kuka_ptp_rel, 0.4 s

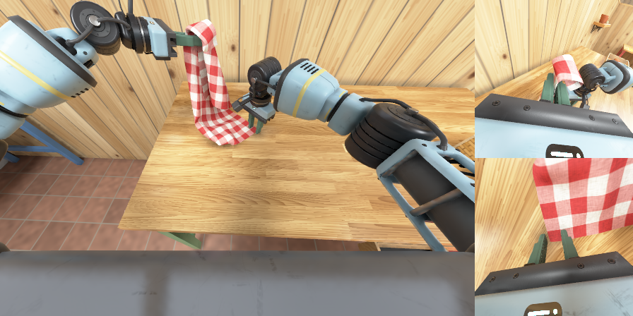R joints 110 8 -81 54 -103 87 -89, 647 -66 817, 4 4 -100, 72 69 5, 28. L joints 112 40 -69 83 -66 34 -33, 696 105 1085, 51 -83 -24, -85 -52 -1, 4. Torso joints 358. Base. Head 0 55. Camera 203 0 1248, 57 0 -82, 0 -100 0

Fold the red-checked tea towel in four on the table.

R: PTP_REL {A1 -0.11, A2 -0.22, A3 -0.06, A4 -0.40, A5 -0.06, A6 -0.19, A7 -0.16}
L: GRIP(5.7)
